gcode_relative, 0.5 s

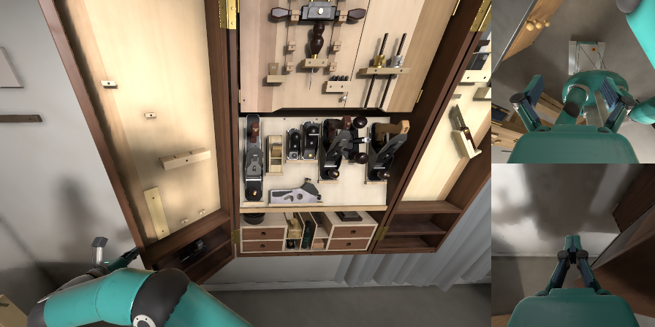R 678 -94 1017, 54 -75 -38, -73 -65 24, 0. L 415 197 1230, 0 0 -100, 0 -100 0, 96. Camera 125 -67 1540, 63 -66 -42, -73 -69 0

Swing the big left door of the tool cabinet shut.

T1 G91 G1 X-70.4 Y0.7 Z-18.9 A4.7 B9.5 C-5.6 S0.0
T2 G91 G1 X0.4 Y0.0 Z-0.1
